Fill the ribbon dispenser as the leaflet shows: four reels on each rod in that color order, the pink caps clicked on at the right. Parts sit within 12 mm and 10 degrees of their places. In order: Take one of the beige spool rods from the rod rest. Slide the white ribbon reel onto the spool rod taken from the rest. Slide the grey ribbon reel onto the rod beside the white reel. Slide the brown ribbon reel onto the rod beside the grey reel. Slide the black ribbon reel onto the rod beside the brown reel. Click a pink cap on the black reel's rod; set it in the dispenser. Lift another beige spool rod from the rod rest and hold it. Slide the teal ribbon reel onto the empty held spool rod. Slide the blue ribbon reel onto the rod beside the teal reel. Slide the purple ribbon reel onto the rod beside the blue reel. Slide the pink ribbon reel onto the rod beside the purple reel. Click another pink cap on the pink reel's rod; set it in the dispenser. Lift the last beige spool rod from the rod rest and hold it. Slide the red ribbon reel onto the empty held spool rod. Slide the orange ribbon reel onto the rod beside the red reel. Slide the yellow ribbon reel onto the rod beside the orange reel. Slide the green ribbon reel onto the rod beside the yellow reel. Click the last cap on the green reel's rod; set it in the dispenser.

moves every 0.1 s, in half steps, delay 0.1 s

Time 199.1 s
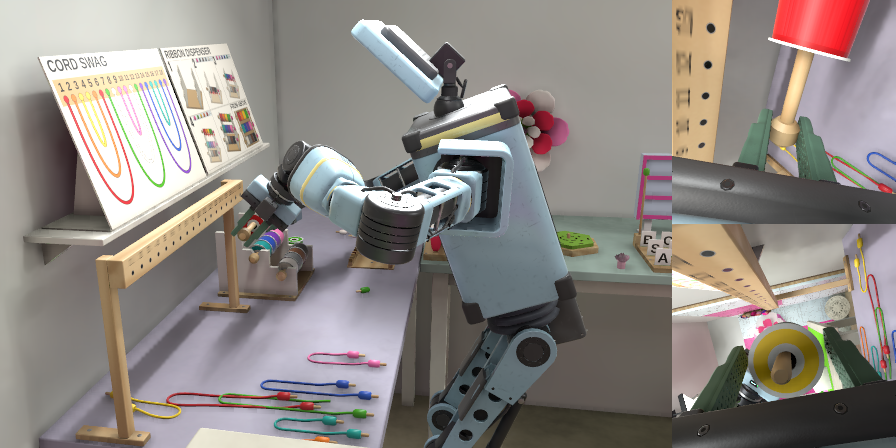C516 R457594610450505414501600506074e523617720 L449597573435574516574567490024e520570496

R501498506
R507498535
R514496571500500500508e524482569
R519498596504500499500e535468593
R520502610509502496500e543454603 L501500504
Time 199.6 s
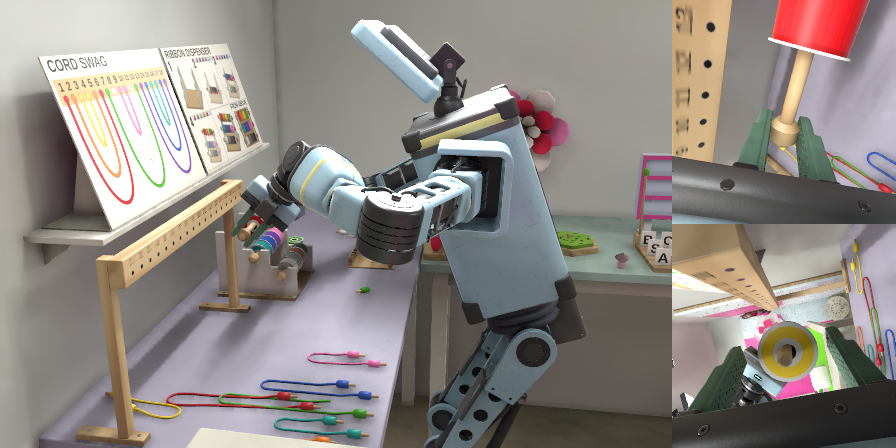C516 R459593624449507414501600507082e528613733 L449597573435574516574567490024e520570496

R518516621522508489500e547440603 L503504516
R518528627537512482500e548428596 L506510531
R518534629544512477500 L509514543
R516538631546512476500 L510514547e466498521
R514544632547514478500 L511516553502502500500e461496530
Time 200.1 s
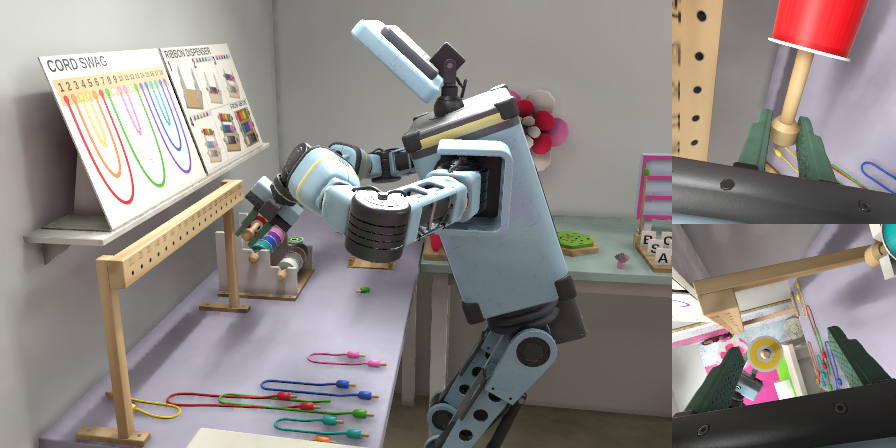C516 R464601658445541427519591537082e542596757 L451600581435574516574567490024e513570500

R512550630546514476500 L514518558e456500535
R508556629546514476500 L515520562502502500500
R506562629546514476500 L513522565
R503564628544514477500 L513520565
R503568626544512477500e516480511 L513522565502502500500
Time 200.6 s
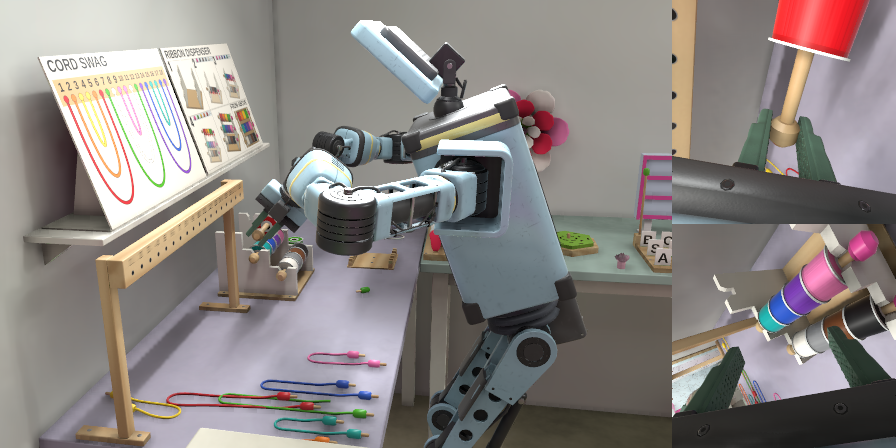C516 R466614690448574456540566564082e551587765 L454605596435574517574567489024e503571509

R503568624545512479500e509484506 L513520563
R503566626545514479500e507490505 L512520559
R505568626545514479500e498496500 L510516551
R505566624545514479500e493500497 L509514543502502502500
R503566618543514479500e489504494 L507512535
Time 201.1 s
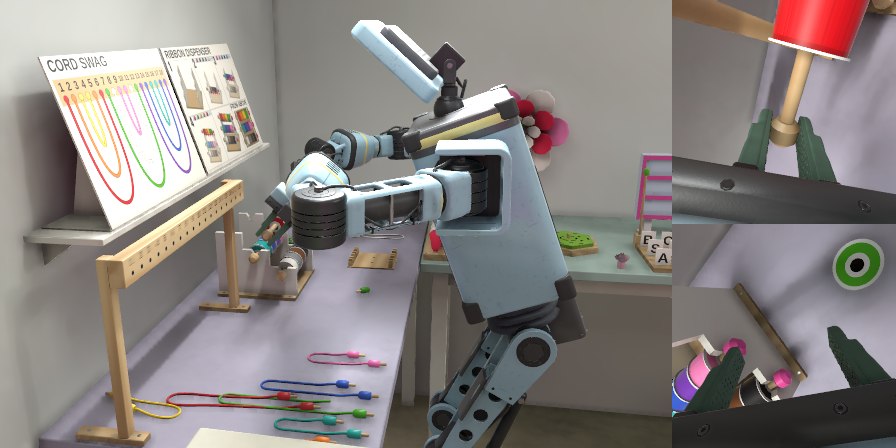C516 R467635727464593501560522577082e553584767 L458611613435574518574567489024e490574526

R501564608539512482500 L508508529
R497564576526508489500 L506506517
R494558542513504493500
R495536517505502497500 L500498500
hold
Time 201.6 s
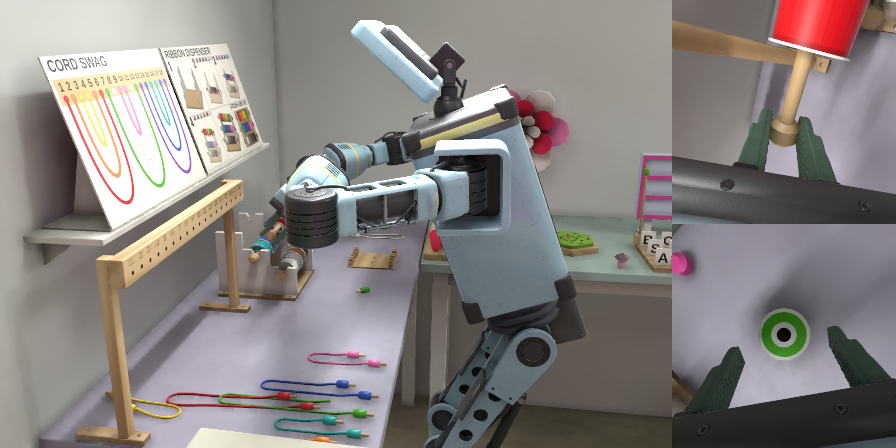C516 R466649745475594522566500575082e551587765 L459612617435574518573567488024e488575530

R500502498502500502500
hold
hold
R496528501
R493554504
